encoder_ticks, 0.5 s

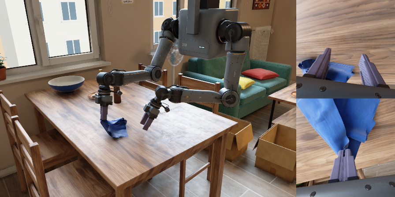R joints 32 -9 -2 69 -3 -90 7, 644 -126 100, 20 14 -97, -4 99 13, 2. L joints 3 5 -39 101 4 -72 11, 460 -8 38, 45 -20 -87, 42 91 0, 60. Torso joints 517. Base. Camera 1178 957 658, -57 -74 -36, -79 62 -2
2414,1946,2028,2835,2017,1028,2127,2,2086,2110,1606,3194,2098,1234,2171,60,517,0,0,2048

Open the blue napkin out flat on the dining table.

2421,1946,2026,2825,2019,1032,2129,1,2079,2111,1608,3196,2094,1248,2169,60,517,0,0,2048
